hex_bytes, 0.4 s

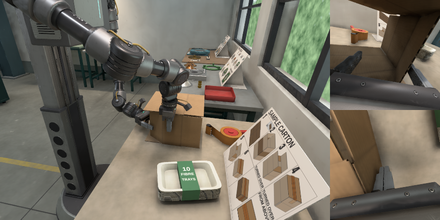R 28 477 753, 1 100 2, -19 2 -98, 0. L -28 518 874, 81 7 -58, -58 -1 -82, 110. Base. Camera 589, 1 45 89, 100 -2 0

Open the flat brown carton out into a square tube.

800800800800800800F45813625994800800800000800800800
